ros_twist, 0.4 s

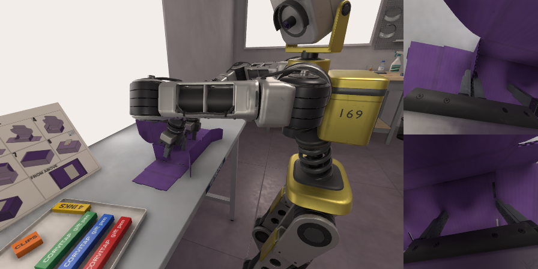R 493 -116 16, 16 1 -99, 6 -100 0, 109. L 499 60 42, 38 1 -92, 2 -100 0, 3. Base. Camera 49 643 438, 41 -82 -40, -90 -43 -3

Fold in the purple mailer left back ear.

right_twist: {linear: {x: 0.000, y: 0.000, z: 0.000}, angular: {x: 0.00, y: 0.00, z: 0.00}}
right_gripper: {position: 0.110}
left_twist: {linear: {x: -0.001, y: 0.001, z: -0.057}, angular: {x: -0.01, y: 0.08, z: -0.01}}
left_gripper: {position: 0.004}
cmd_vel: {linear: {x: 0.000, y: 0.000}, angular: {z: 0.000}}
